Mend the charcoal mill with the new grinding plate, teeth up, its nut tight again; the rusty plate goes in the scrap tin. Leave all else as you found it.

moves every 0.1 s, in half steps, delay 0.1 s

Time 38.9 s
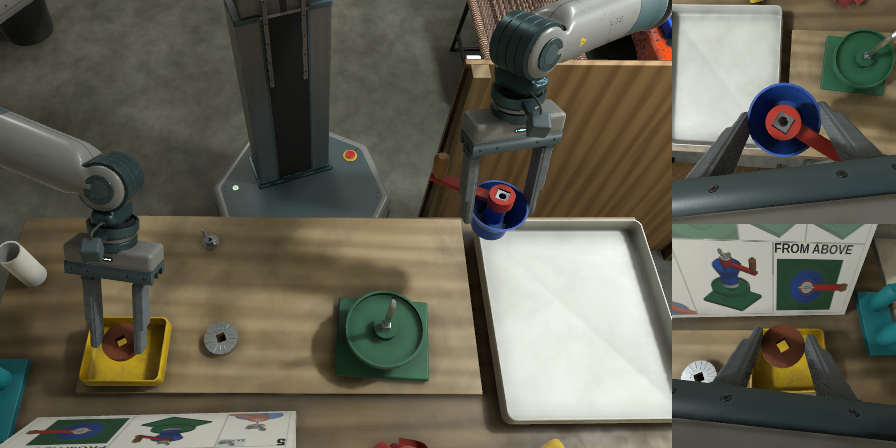C561 R417719311489578439402501518057e350641385 L565689356507593465402500480089e626635433

R486522503499510501500
hold
R500498503500502500500
R502496504
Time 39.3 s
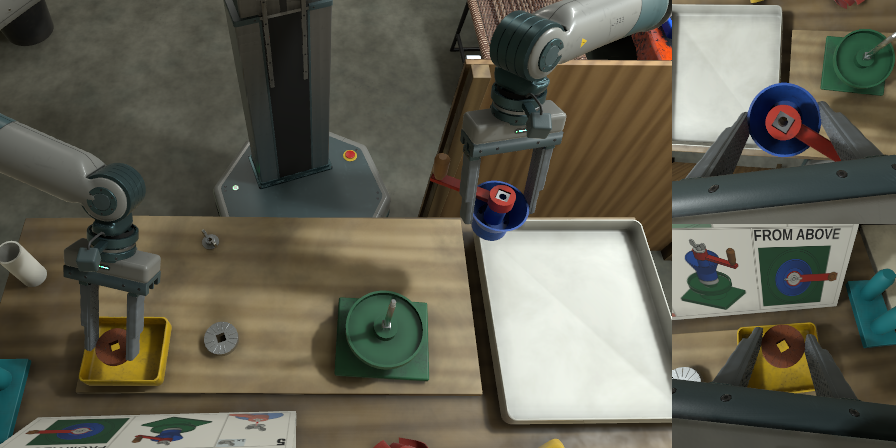C561 R415723311486578439403500523057e351643385 L565689356507593465402500480089e626635433

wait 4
R503494503
hold
hold
hold
R502502504
R502512504
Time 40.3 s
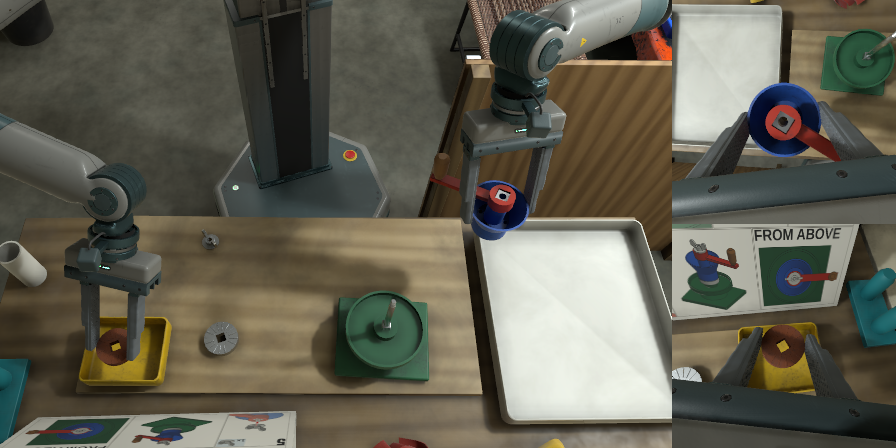C561 R415723310486578439403500523057e351643385 L565689356507593465402500480089e626635433

R500528506
R499542507
R498552509
R499556510e514522491
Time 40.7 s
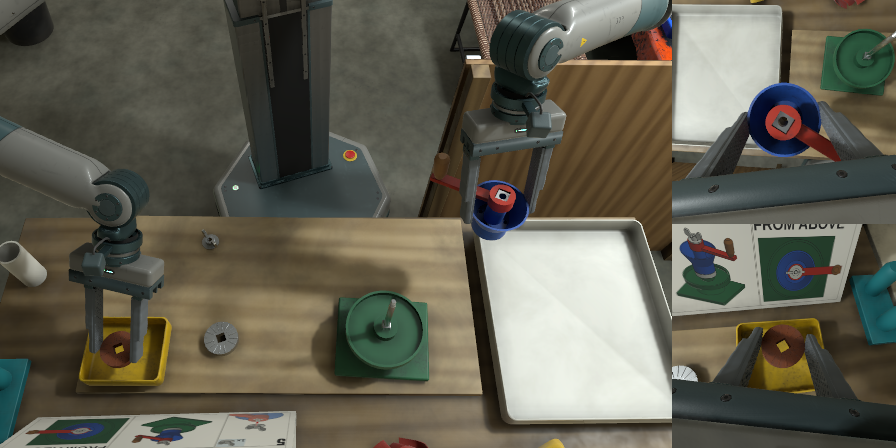C561 R415729311486578439403500523057e352646384 L565689356507593465402500480089e626635433

R500548508
R502538507
R502524504
R502514504
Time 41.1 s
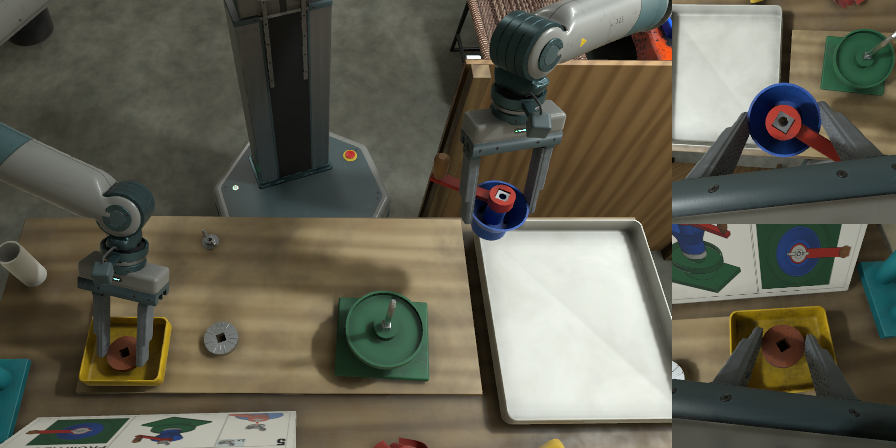C561 R415736311486578439403500523057e353648384 L565689356507593465402500480089e626635433

hold
hold
hold
hold
R500498503500500500514
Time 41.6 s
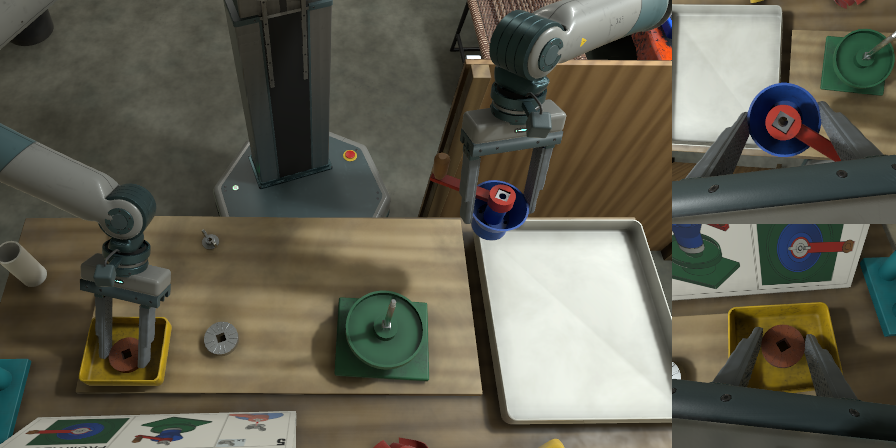C561 R415738312486578439403500523057e354649384 L565689356507593465402500480089e626635433

R500498503500500500511
hold
hold
R500492503
R500480503
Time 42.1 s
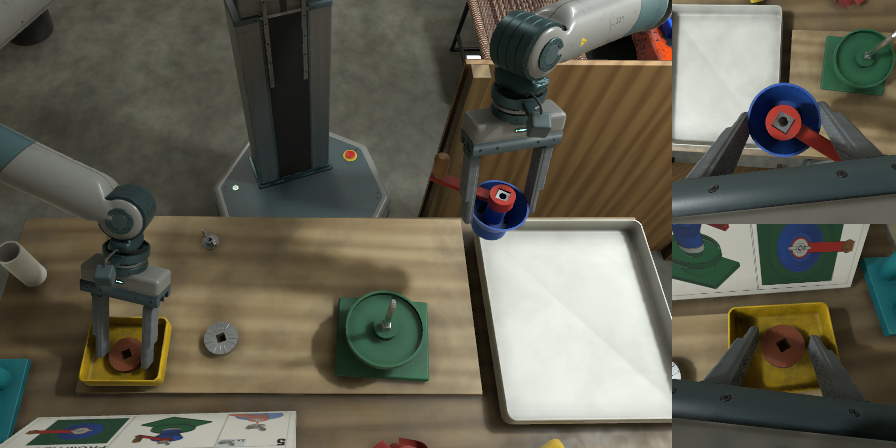C561 R415738311486578439403500523068e354649384 L565689356507593465402500480089e626635433

R503462506
R509442508
R525430517
R549428532
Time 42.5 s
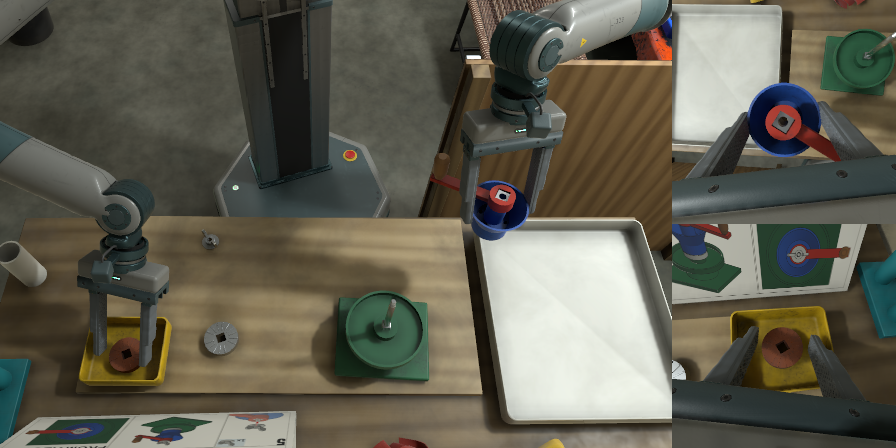C561 R415733312486578439403500523068e353647384 L565689356507593465402500480089e626635433

R581442545500498500500e537498463
R610458552
R628476550
R640492542500498500500
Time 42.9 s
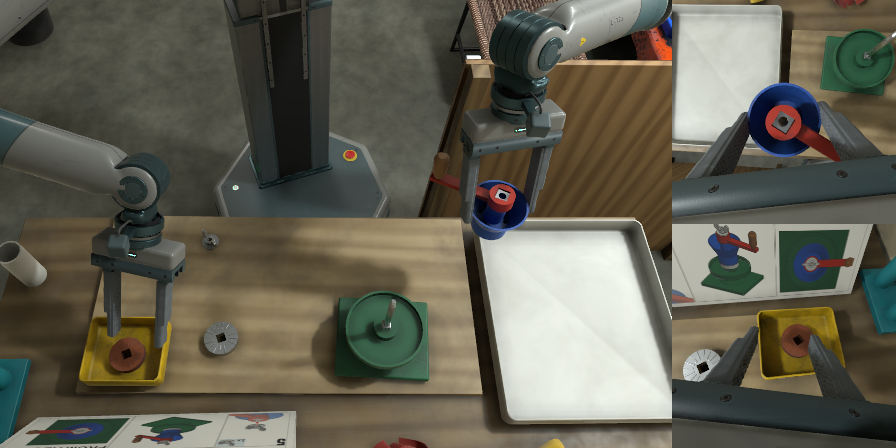C561 R425724317486578439403500522068e356646380 L565689356507593465402500480089e626635433

R636508530e613546427
R621526516500498500500
R592536503500498500500
R558542496
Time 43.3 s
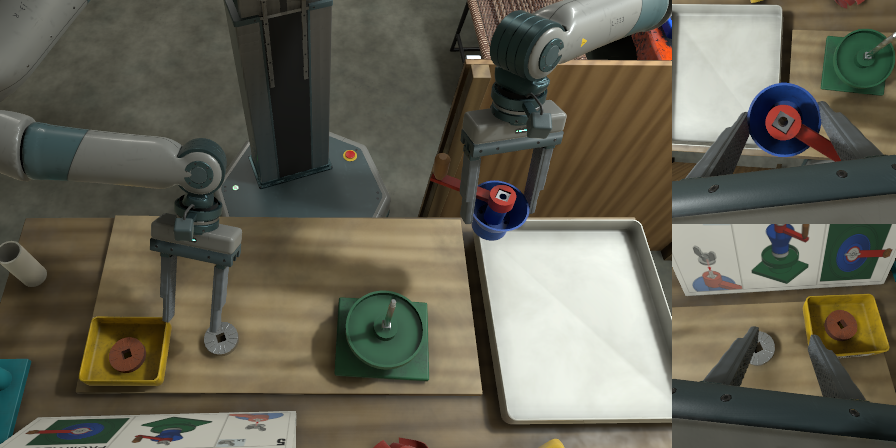C561 R449725323487578439402500521068e376655368 L565689356507593465402500480089e626635433

R528534493500498500500
hold
hold
hold
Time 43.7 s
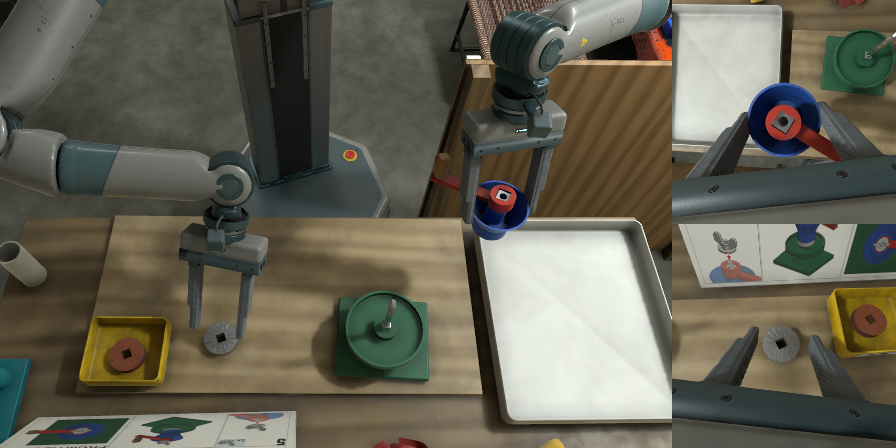C561 R454730322487578439402500521068e380658367 L565689356507593465402500480089e626635433

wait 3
R499498501
hold
hold
R497502500500500500514
R497508497
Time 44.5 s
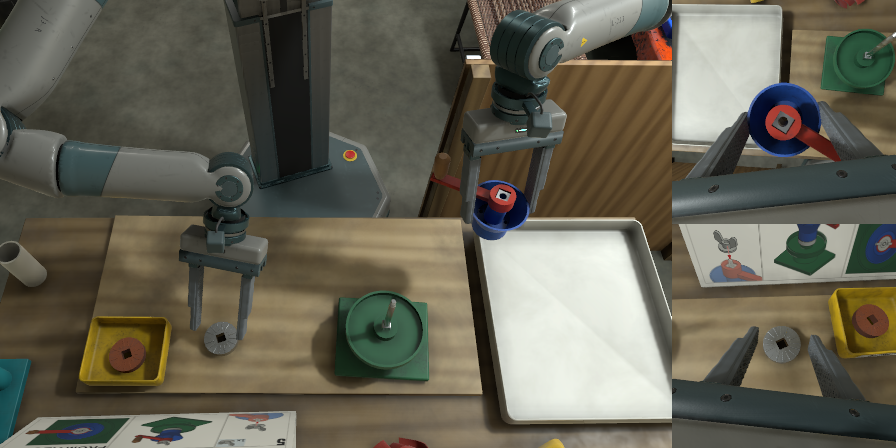C561 R454731322488578439402500520068e380658367 L565689356507593465402500480089e626635433

R497518494
R497528492
R498532490
R498532490
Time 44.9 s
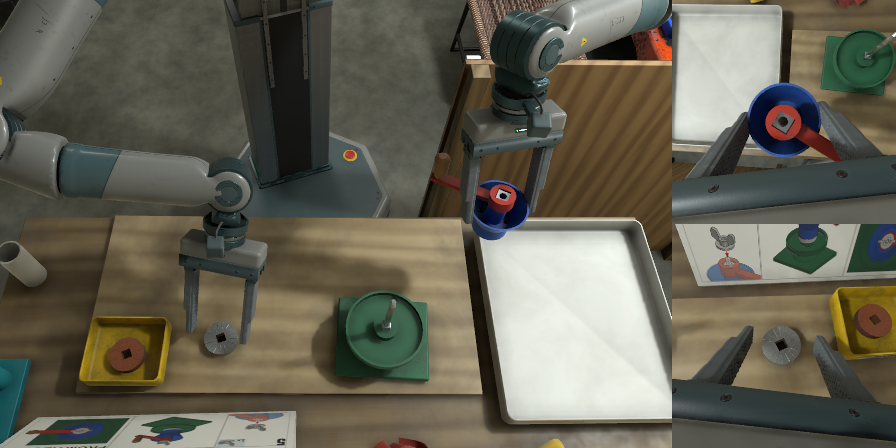C561 R454733321488578439402500520082e380659367 L565689356507593465402500480089e626635433

R498524493
R498516496
hold
R500502503
